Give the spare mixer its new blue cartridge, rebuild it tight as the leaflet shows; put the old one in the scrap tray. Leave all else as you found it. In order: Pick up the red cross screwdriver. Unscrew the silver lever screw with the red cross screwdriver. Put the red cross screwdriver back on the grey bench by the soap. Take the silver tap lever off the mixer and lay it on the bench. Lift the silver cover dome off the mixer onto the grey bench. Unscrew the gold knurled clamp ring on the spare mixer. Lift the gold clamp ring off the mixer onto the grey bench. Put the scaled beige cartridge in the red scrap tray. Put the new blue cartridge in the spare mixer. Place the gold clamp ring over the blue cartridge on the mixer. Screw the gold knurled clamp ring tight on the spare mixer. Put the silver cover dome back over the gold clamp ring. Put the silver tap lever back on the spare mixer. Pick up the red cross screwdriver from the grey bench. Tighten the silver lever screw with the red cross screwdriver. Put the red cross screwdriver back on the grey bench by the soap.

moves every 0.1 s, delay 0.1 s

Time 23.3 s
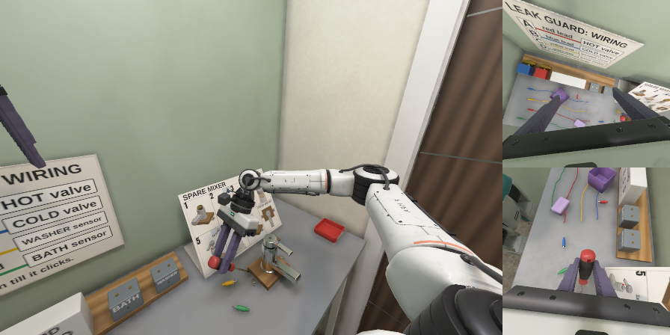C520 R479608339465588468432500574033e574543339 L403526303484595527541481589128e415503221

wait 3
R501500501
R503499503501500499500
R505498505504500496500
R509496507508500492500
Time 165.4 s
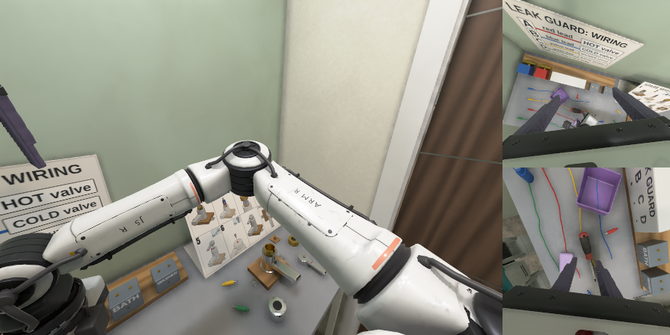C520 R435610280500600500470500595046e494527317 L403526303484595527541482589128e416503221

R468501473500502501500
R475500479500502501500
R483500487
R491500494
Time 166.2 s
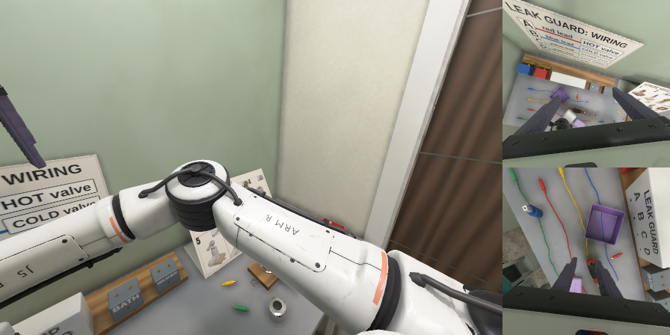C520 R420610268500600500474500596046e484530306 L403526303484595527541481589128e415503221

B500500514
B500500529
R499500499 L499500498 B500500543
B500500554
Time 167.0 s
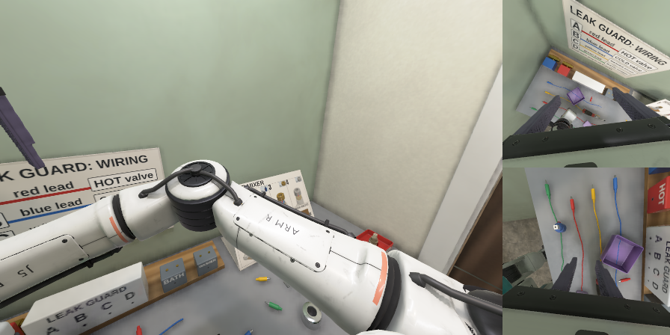C520 R420610268500600500474500596046e484530305 L403526302484595527541481589128e415503220

B500500564
B500500556
B500500545
B500500533
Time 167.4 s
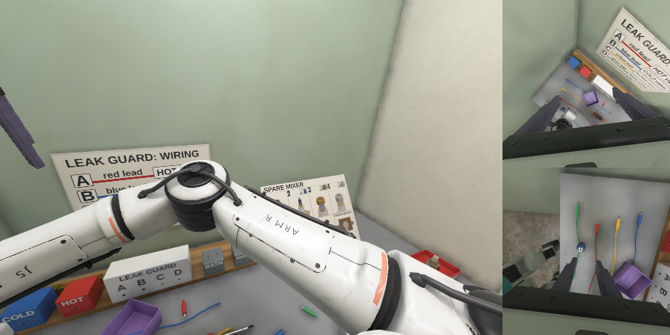C520 R420610268500600501474499596046e484530305 L403526302484595527541481589128e415503221

B500500518
R501500501 L501500501
R501500502
L501500501
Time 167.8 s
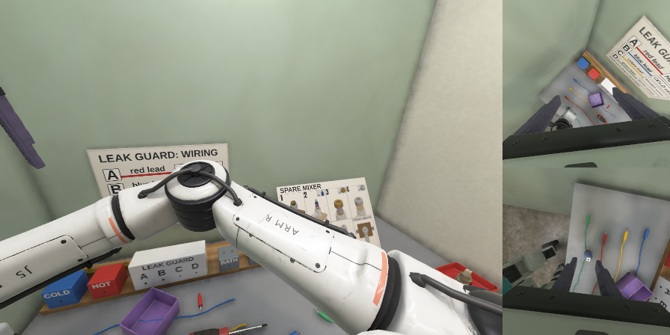C520 R420610268500600501473499596046e484530306 L403526302484595527541481589128e415503221

hold
hold
R500503501
R500507502
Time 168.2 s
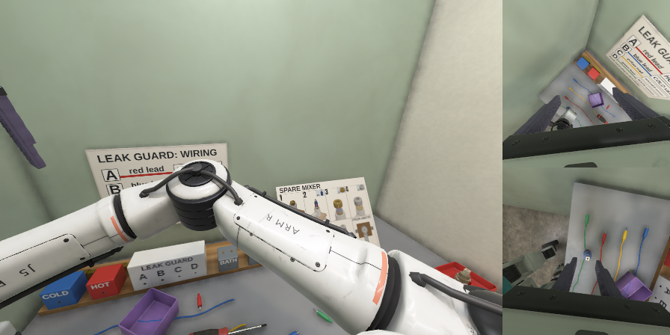C520 R420610268500600500473500596046e485530306 L403526302484595527541481589128e415503221

R501513502
R501518503500501500500
R501521504
R501521503
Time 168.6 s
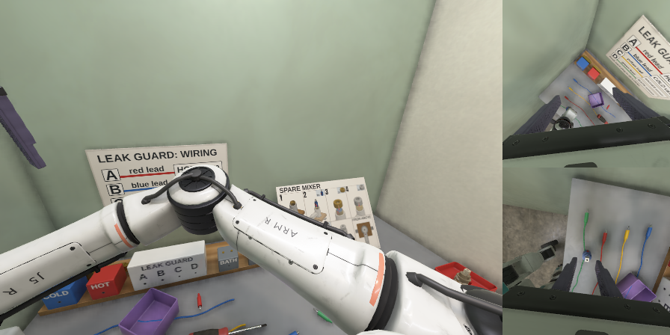C520 R421617269500600500474500597046e484534307 L403526302484595527541481589128e415503221

R501518502
R501513501
R500508500
R499505500
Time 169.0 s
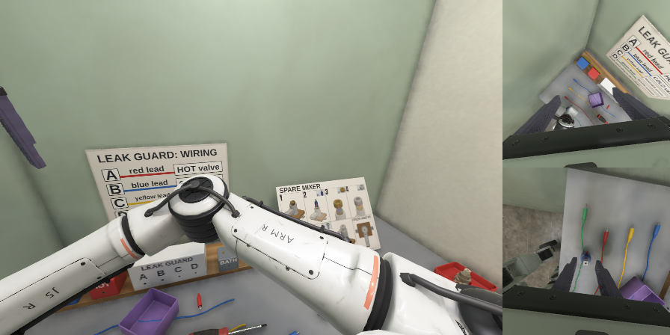C520 R421623270500600500474500597046e484537307 L403526302484595527541481589128e415503221

hold
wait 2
R501500500500500500460
R500500500500500500460
R500500501500500500460
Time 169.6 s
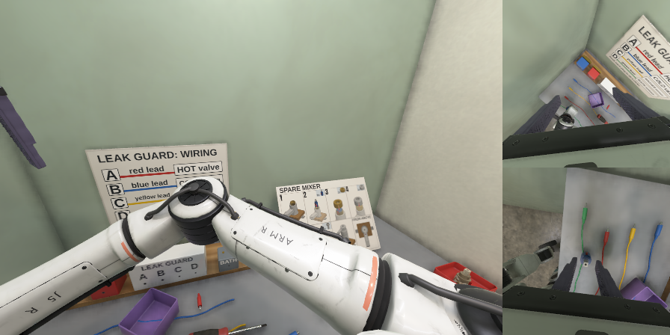C520 R421625270499600500474500597046e484538307 L403526302484595527541481589128e415503221

hold
R500500500500500500467
hold
hold
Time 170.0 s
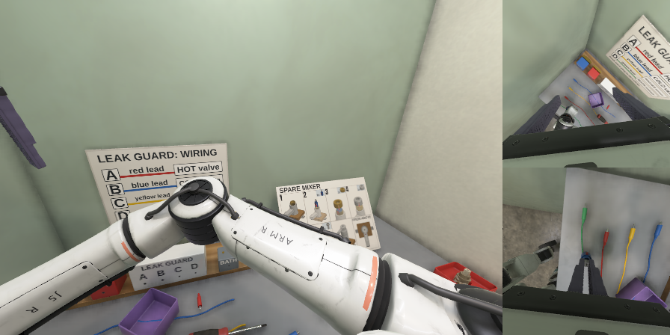C520 R421625270500600500474500597010e484538307 L403526302484595527541481589128e415503221

hold
R499500499
R498500498
R498498497
R499496498
R500491500
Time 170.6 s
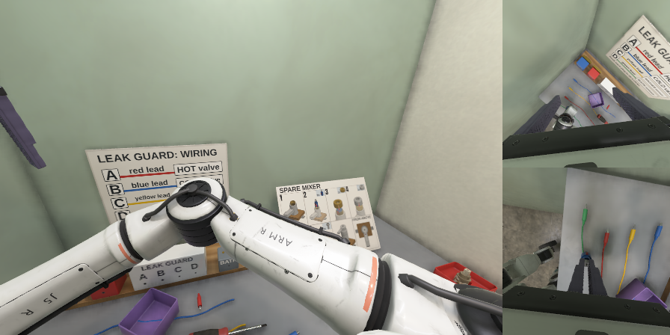C520 R420624269500600500474500597010e483537306 L403526302484595527541481589128e415503221

R501484500
R503477501
R508471502
R511469503
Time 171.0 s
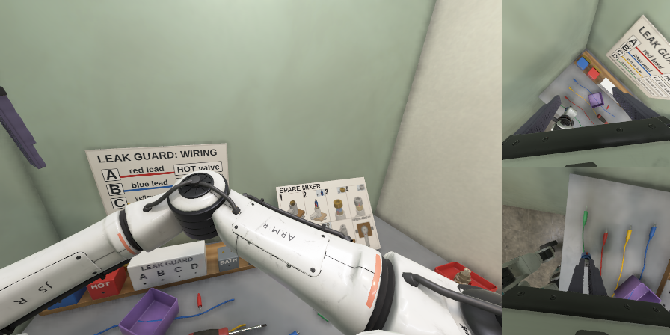C520 R421618269499600500474499597010e484534307 L403526302484595527541481589128e415503221

R512471504
R510477503
R507485502
R503492501
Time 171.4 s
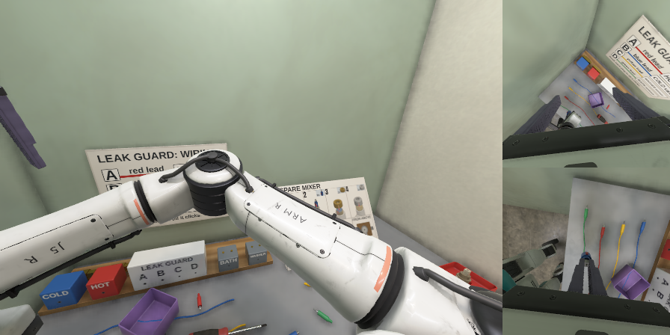C520 R426605271499600500474499597010e489526311 L403526302484595527541481589128e415503221

R501497500
hold
hold
B500500496
B500500486
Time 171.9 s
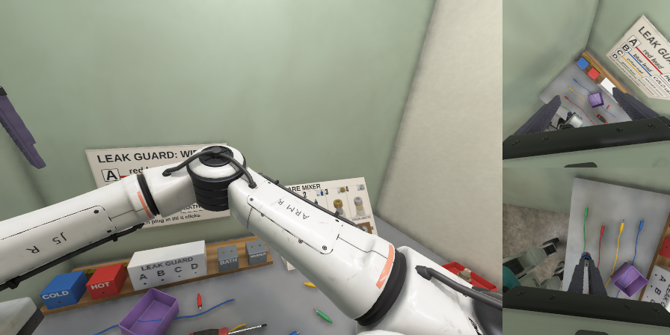C520 R427603271500600500474500597010e490525311 L403526302484595527541481589128e415503221

B500500471
R501500502 L501500502 B500500457
L502500502 B500500446
B500500438
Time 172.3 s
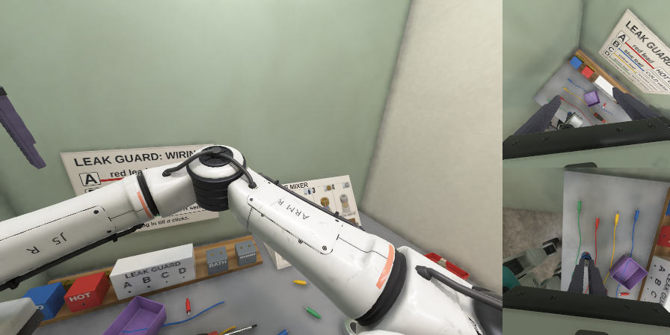C520 R427603271500600500474499597010e492525312 L403526303484595527541481589128e416503224

B500500432
B500500430
B500500432
B500500437
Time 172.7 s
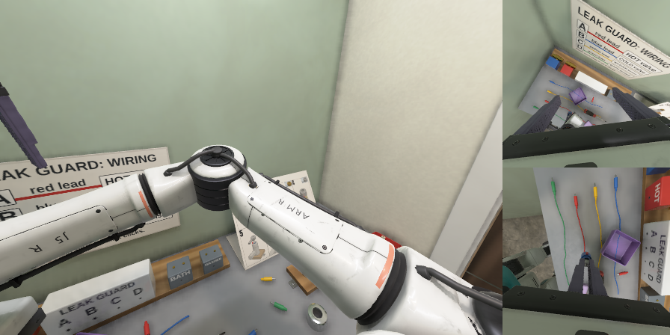C520 R427603271499600500474500597010e492525312 L403526303484595527541482589128e416503224

L500500500 B500500445
B500500455
B500500469
L499500499 B500500484
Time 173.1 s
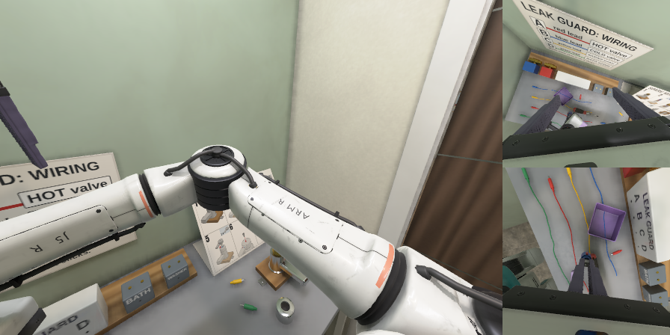C520 R427603271499600500474500597010e490525311 L403526303484595527541482589128e416503221

R499500499 L498500498
hold
hold
hold
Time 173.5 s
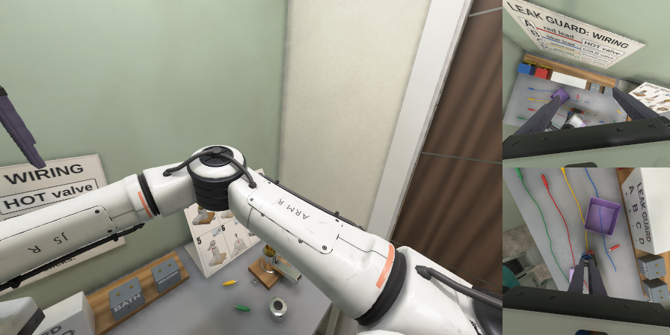C520 R427603271500600500474500597010e490525311 L403526302484595527541482589128e415503221

hold
hold
hold
R504500504500497500500
